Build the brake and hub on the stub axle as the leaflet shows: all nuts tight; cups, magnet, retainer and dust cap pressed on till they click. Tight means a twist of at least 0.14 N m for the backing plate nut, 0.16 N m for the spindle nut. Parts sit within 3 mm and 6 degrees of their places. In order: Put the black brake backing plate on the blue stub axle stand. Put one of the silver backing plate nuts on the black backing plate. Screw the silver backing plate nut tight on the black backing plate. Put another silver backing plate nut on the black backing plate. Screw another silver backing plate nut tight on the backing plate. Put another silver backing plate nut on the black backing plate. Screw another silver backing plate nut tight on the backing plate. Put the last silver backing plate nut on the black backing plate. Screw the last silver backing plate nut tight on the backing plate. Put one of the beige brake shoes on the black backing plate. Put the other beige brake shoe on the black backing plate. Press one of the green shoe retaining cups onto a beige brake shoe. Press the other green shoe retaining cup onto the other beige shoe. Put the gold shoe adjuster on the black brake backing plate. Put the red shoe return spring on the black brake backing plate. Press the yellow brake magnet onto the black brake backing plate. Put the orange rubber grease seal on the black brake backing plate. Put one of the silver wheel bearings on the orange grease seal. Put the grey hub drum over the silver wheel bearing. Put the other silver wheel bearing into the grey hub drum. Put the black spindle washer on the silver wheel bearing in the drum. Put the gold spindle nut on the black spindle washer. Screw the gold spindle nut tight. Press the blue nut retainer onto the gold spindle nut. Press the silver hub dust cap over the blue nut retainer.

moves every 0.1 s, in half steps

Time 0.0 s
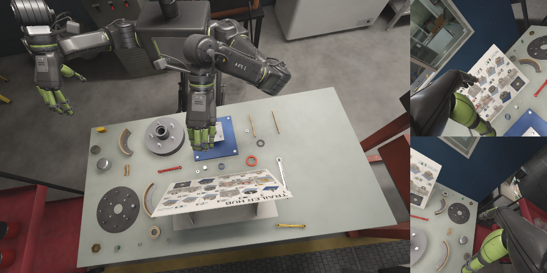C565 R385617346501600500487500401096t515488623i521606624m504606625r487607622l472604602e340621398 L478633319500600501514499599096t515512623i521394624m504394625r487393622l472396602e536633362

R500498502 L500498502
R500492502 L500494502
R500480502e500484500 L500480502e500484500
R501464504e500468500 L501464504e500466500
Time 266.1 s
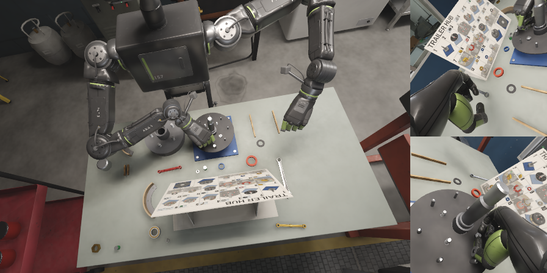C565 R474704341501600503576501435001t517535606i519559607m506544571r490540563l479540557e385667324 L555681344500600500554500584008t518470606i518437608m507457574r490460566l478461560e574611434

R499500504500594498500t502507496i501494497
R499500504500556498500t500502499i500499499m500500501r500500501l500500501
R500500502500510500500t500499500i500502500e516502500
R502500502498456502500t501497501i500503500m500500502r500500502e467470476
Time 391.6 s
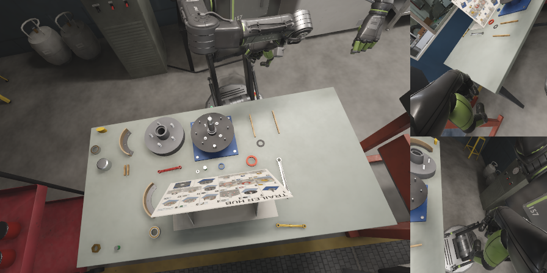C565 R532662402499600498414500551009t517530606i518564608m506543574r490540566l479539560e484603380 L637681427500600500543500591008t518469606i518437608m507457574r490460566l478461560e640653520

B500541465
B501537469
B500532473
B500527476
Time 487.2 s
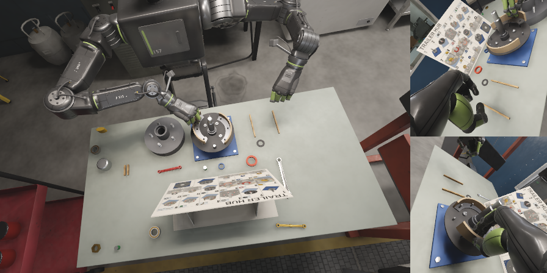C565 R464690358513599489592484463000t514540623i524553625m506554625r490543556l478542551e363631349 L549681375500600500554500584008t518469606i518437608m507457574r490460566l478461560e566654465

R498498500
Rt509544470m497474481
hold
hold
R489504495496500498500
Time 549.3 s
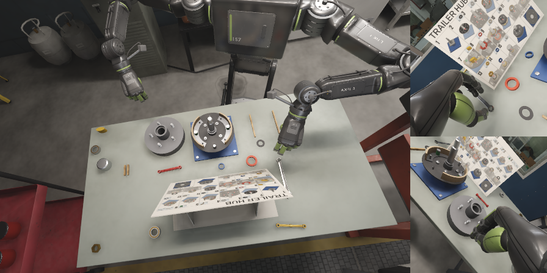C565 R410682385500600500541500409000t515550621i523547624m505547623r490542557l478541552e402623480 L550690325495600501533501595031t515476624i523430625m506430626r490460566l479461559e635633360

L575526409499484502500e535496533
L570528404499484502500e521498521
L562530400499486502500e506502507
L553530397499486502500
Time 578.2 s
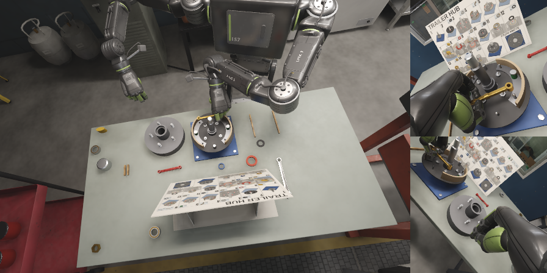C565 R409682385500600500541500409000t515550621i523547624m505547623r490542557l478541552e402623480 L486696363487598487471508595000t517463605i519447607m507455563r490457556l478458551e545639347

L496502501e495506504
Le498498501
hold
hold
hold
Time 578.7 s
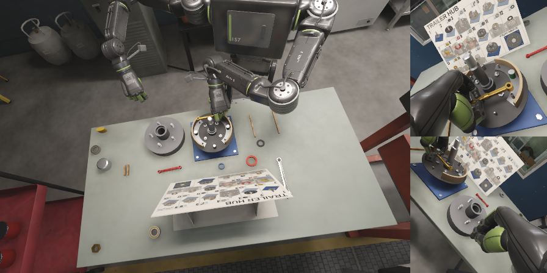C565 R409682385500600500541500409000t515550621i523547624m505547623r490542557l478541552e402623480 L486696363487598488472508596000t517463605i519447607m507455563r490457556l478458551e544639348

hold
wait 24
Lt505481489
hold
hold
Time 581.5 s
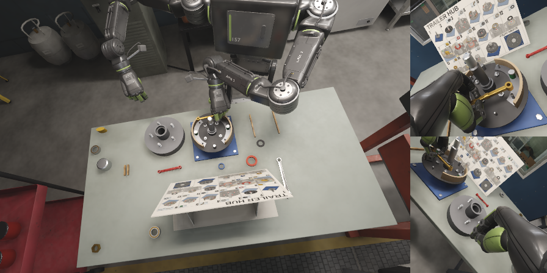C565 R409682385500600500541500409000t515550621i523547624m505547623r490542557l478541552e402623480 L486696363487598488472508596000t518463605i519447607m507455563r490457556l478458551e544640348

hold
hold
hold
hold
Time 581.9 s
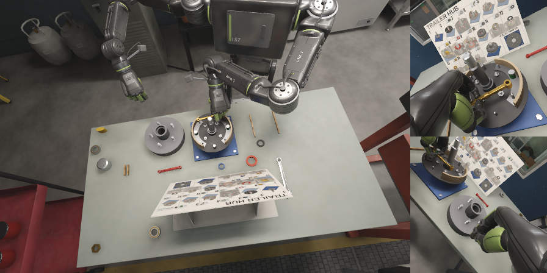C565 R409682385500600500541500409000t515550621i523547624m505547623r490542557l478541552e402623480 L486696363487598488472508596000t519463605i519447607m507455563r490457556l478458551e544640348

hold
hold
L504518499501502496500e501522504
L506536498502506491500e506536505
L506530498502506493500e506532505
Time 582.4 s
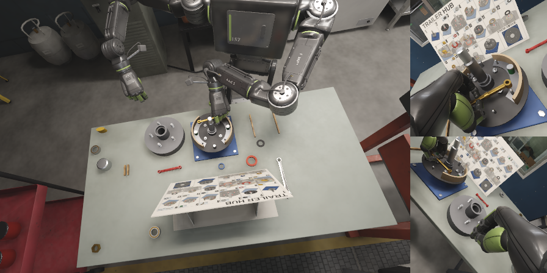C565 R409682385500600500541500409000t515550621i523547624m505547623r490542557l478541552e402623480 L486701363490599489475508596000t519463605i519447607m507455563r490457556l478458551e545644348

L504516501e505522503
L502510501e503520503
L502506501e503518503
hold
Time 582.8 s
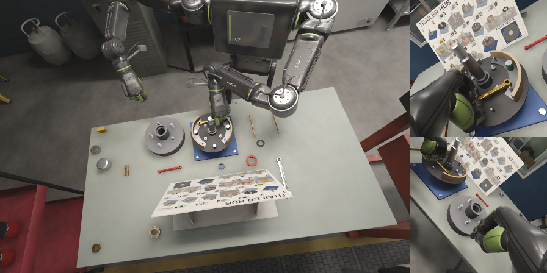C565 R409682385500600500541500409000t515550621i523547624m505547623r490542557l478541552e402623480 L487703363490599489475508597000t519463605i519447607m507455563r490457556l478458551e546648349

L502500501
hold
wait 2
L502504501
L502506501
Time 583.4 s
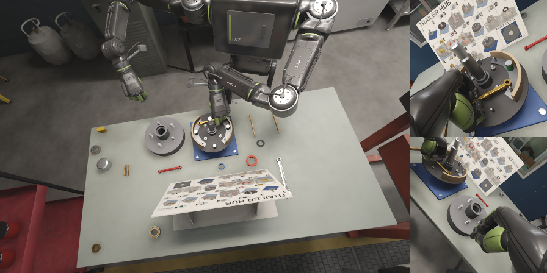C565 R409682385500600500541500409000t515550621i523547624m505547623r490542557l478541552e402623480 L486703363490599489475508597000t519464605i519448607m507455563r490457556l478458551e546648349

hold
hold
Lt502481490
hold
hold
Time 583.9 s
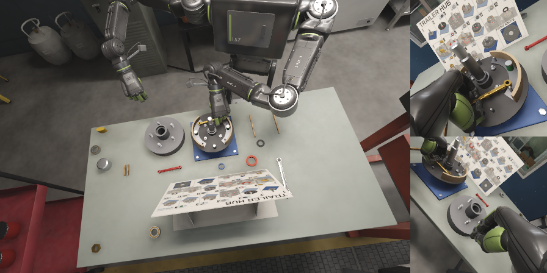C565 R409682385500600500541500409000t515550621i523547624m505547623r490542557l478541552e402623480 L486703363490599489475508597000t518464605i519448607m507455563r490457556l478458551e546648349

L505504503
L505502503
L503502503500504500500
L503502503500508500500e504508501
Le507516502
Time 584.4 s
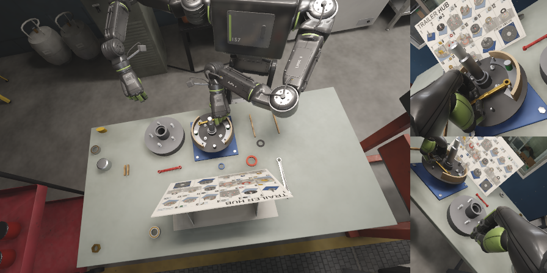C565 R409682385500600500541500409000t515550621i523547624m505547623r490542557l478541552e402623480 L486703363490599489479509597000t518464606i519448607m507455563r490457556l478458551e547649349

L503504503
L503504503501502498500
L503506503502502493500
L503508503502500491500e487492504
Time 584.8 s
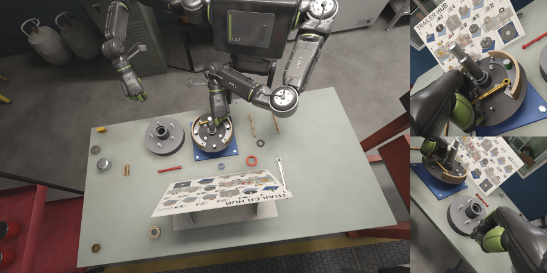C565 R410682385500600500541500409000t515550621i523547624m505547623r490542557l478541552e402623480 L486703363493599490479509597000t519464606i519448607m507455563r490457556l478458551e547650349

L503508503502500491500e485490505
L504508505502500493500e490494503
Le493500504
hold
hold
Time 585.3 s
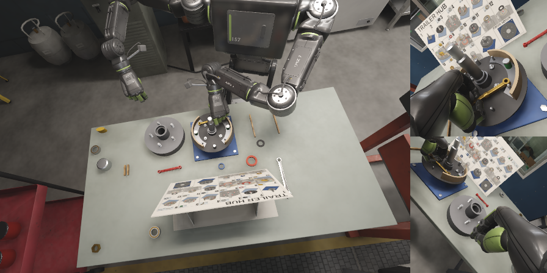C565 R409682385500600500541500409000t515550621i523547624m505547623r490542557l478541552e402623480 L487703363496599490479509597000t519464606i519448607m507455563r490457556l478458551e545648349

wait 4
L504506505
L504504505502502499500
L504504505502504499500
hold
L504506505500504500500
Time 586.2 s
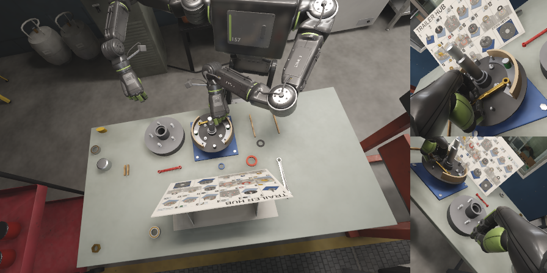C565 R409682385500600500541500409000t515550621i523547624m505547623r490542557l478541552e402623480 L487703363496599490481509598000t519464606i519448607m507455563r490457556l478458551e545648349

hold
L504508505501502496500
L504508505502500493500
L504510505502500493500
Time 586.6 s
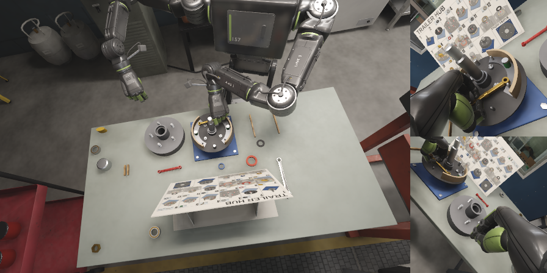C565 R409682385500600500541500409000t515550621i523547624m505547623r490542557l478541552e402623480 L487703363498599490482509598000t519463605i519448607m507455563r490457556l478458551e545647349

L504510505502500493500
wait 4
Lt502481489
hold
hold
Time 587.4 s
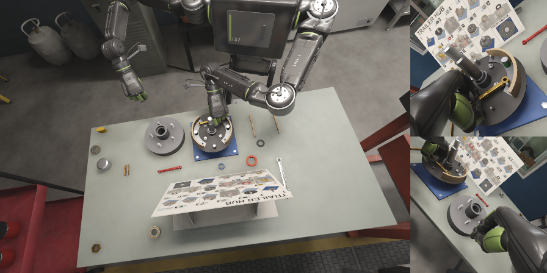C565 R409682385500600500541500409000t515550621i523547624m505547623r490542557l478541552e402623480 L487703363501600490481510598000t519463605i519448607m507455563r490457556l478458551e544647350

L504506505
L504506505502502499500
L504506505502504499500
hold
L504508505
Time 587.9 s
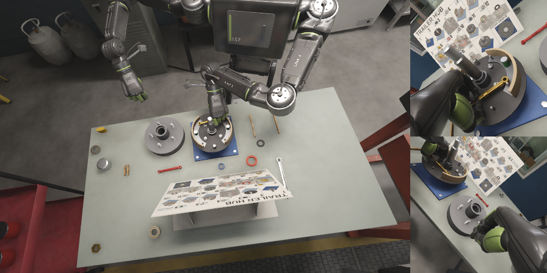C565 R410682385500600500541500409000t515550621i523547624m505547623r490542557l478541552e402623480 L487703363501600491483509598000t519463605i519447607m507455563r490457556l478458551e544647350

L504510505501500498500e494496502
L504510505502500493500e489498505
L504512507
hold
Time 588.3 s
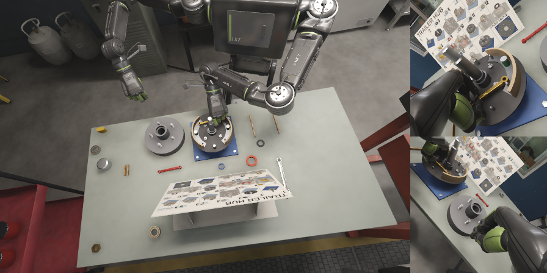C565 R409682385500600500541500409000t515550621i523547624m505547623r490542557l478541552e402623480 L487703363503600491483510598000t519463605i519448607m507455563r490457556l478458551e543646350

hold
hold
L504512507501502498500
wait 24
Lt501481488
hold
hold
hold
hold
hold
hold
hold
hold
hold
hold
L503504503502500499500
L502498501501500502500e498492499
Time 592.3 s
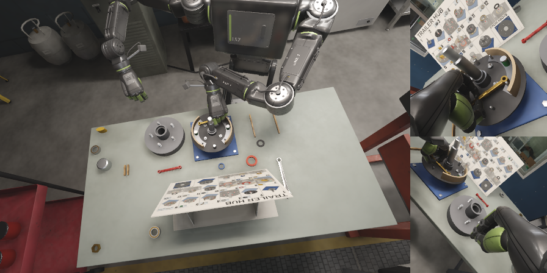C565 R409682385500600500541500409000t515550621i523547624m505547623r490542557l478541552e402623480 L487703363504599491483510598000t518463605i519447607m507455563r490457556l478458551e543646350

L502494501500500508500e503496497
L504492501498500513500e513506494
L504492501499500517500e517514495
L504492501499500517500e519514494
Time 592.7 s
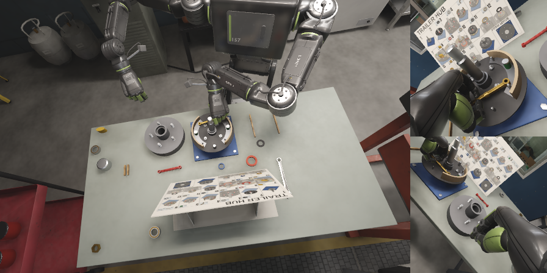C565 R409682385501600500541500409000t515550621i523547624m505547623r490542557l478541552e402623480 L487702363496599490482509598000t518463605i519447608m507455563r490457556l478458551e546647349

hold
hold
hold
hold
hold
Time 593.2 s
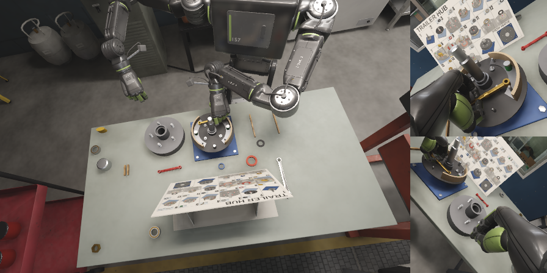C565 R409682385500600500541500409000t515550621i523547624m505547623r490542557l478541552e402623480 L486702363491599489481509598000t518463605i519447608m507455563r490457556l478458551e547648348

hold
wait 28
L503496503500500506500
L502496501499500511500e510514499
L502496501497500511500
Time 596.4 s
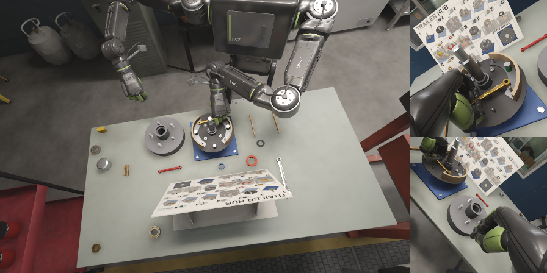C565 R409682385500600500541500409000t515550621i523547624m505547623r490542557l478541552e402623480 L486702363488599489481508598000t518463605i519447608m507455563r490457556l478458551e548649348

L505496503498502509500e511516501
L503496503499506504500
L502498501499508502500e510510499
L502498501498510501500
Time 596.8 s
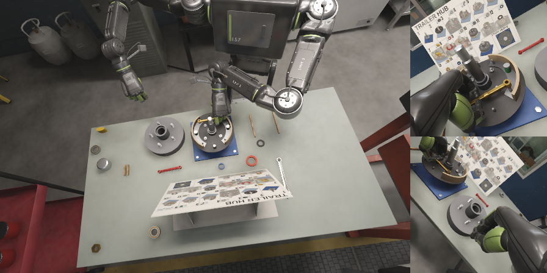C565 R409682385500600500541500409000t515550621i523547624m505547623r490542557l478541552e402623480 L486701363483598489484509598000t518463605i519447608m507455563r490457556l478458551e551652348

L503498503500510500500e507512502
Lt502482489i505520485
hold
hold
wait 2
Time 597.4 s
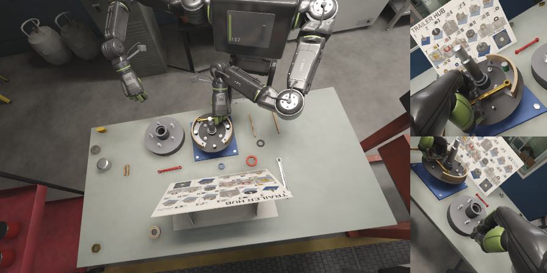C565 R409682385500600500541500409000t515550621i523547624m505547623r490542557l478541552e402623480 L486701363483598489488509599000t518463605i519447608m507455563r490457556l478458551e552653348

hold
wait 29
L502498499500498500500
L502498499499498498500
L502498501500500494500
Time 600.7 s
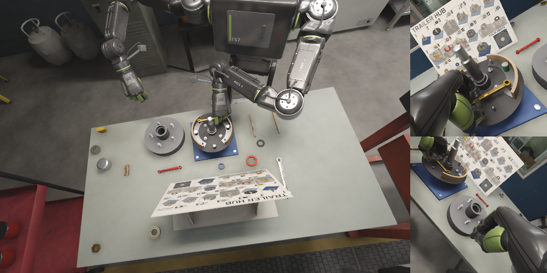C565 R409682385500600500541500409000t515550621i523547624m505547623r490542557l478541552e402623480 L486701363484598489487509599000t518463605i519447608m507455563r490457556l478458551e552653348

L502500501500500492500
L502502499500500494500
Le492492500
hold
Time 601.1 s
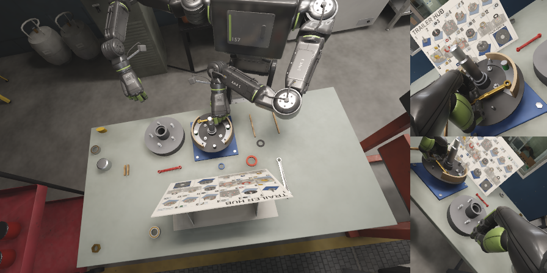C565 R409682385500600500541500409000t515550621i523547624m505547623r490542557l478541552e402623480 L486702363489599489487509599000t518463605i519447608m507455563r490457556l478458551e550652348

L502496501500500500500
hold
hold
hold
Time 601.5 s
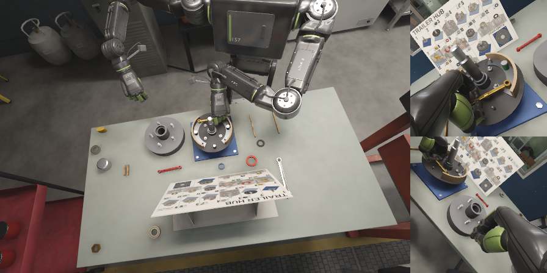C565 R409682385500600500541500409000t515550621i523547624m505547623r490542557l478541552e402623480 L486702363489599489487509599000t518463605i519447608m507455563r490457556l478458551e550652348

hold
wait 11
L502502501
L502504501
L502506501
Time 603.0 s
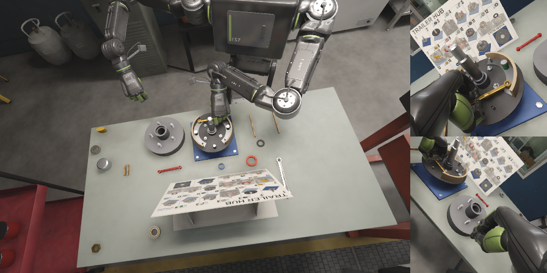C565 R409682385500600500541500409000t515550621i523547624m505547623r490542557l478541552e402623480 L486703363489599489487509599000t518463605i519447608m507455563r490457556l478458551e550652349

L502504499e501510504
L502502499e501510504
hold
hold
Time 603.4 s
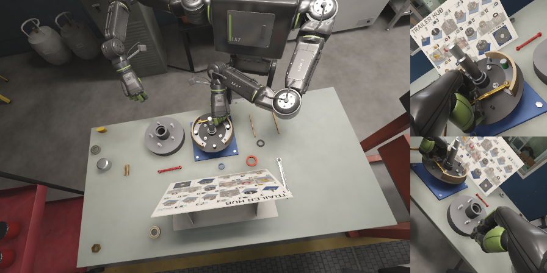C565 R409682385500600500541500409000t515550621i523547624m505547623r490542557l478541552e402623480 L486703363489599489487509599000t518464605i519448607m507455563r490457556l478458551e550654349

hold
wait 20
R508490479 Lt501486493i503515489
R514484454500502500500t506531479i494483490 L502498501t500496498i501505497
R520498425499506498500t504520487i496491494m500491493r500500502l501500501 L502496499t500501500i500499500
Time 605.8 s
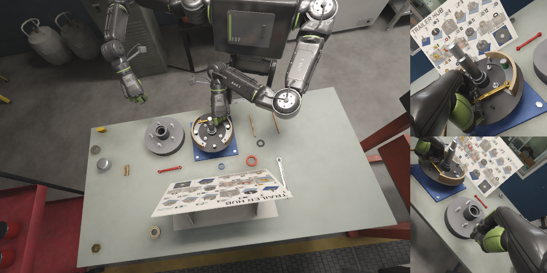C565 R411680381501600500541500409000t515550621i523547624m505547623r490542557l478541552e400624476 L486703363489599489487510599000t517464606i519447608m507455563r490457556l478458551e550654349

R525518407499508498500t501497499i500507500m501507499r501497503l500500502 L502490501t500503500i499497500
R526530398499510498500t501480503i502516502m500518502r500499505l501498505 L502478501t500505500i499494499m500500501e492472494
R526532398498512499500t501477504i502516501m501517503l500499503 L502466501500500500500t500508500i499490499m500501505r500502503l500501501e485454492
R527534400497512497500m501514503r500500503 L503460503t500505500m500502507r500502506l501502505e487452491
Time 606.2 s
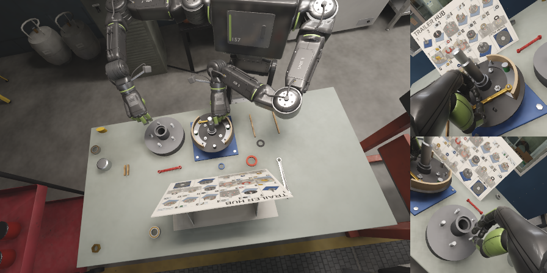C565 R416686359502600500534499406010t515536623i524561625m505562625r490541562l479540556e396630456 L486699363489599489487509599008t517470606i518440607m507455565r490458557l478458551e549649348

R527536400497512497500r500500502l500500502 L505456503t500499500i499496500m500502508l501503505e489454493
R527536400498512499500r500500502 L513444500t500497500m499500506l501501506e497442488
R527536400498510499500r500500502 L524432497500502500500r500500502e509428483
R527536400498510499500r500500502l500500501 L549416490502512499500r500500502l500500503e540398474
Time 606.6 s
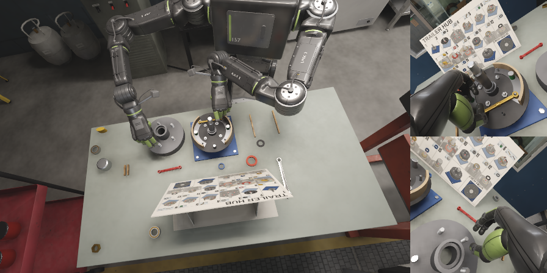C565 R421694337505600499526498403024t515527624i524566625m506566625r490541565l478540558e397637434 L488688363489599489488509599009t517470606i518436607m506456573r490460562l479461557e549636345

R526536403498512499500 L571404485501522498500m500500501r500500502e576364469
R525538409498512501500 L586402481503526495500r500500502e603346482
R520540421498510501500l501499501 L592406481503526495500r500500502l500500501e626374494
R515540445 L593408483503526495500e644418501
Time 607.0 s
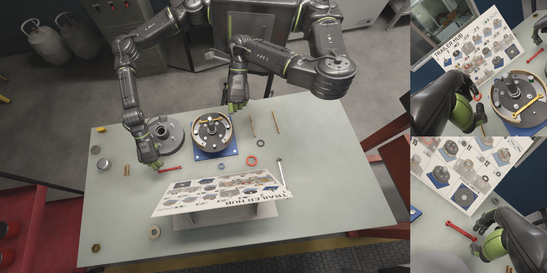C565 R426703317505600499518498402024t515527624i524566625m506566625r490540566l478539559e404643415 L505668359489599492505508600008t517469606i518436607m506457574r490460565l478461559e570607341

R507538469 L593410483503528495500e658452512
R502522487 L592408481503528495500e666470526
L592410481501526496500e666484541
L594412481501526496500
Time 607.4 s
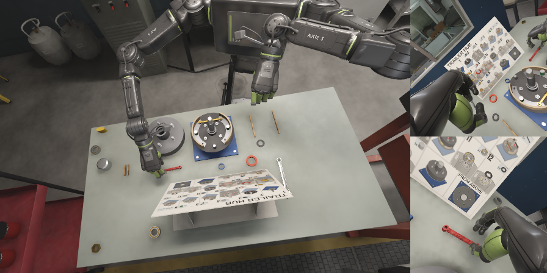C565 R427708313505600498518497402024t515527624i524566625m506566625r490540566l479539560e407646411 L525649355490599496525506597008t517469606i518436607m506457574r490460566l478461560e605599347

L596418480503528495500
R502496501500500500500 L606438477503528495500
L615466474500528494500
L617510474500528494500
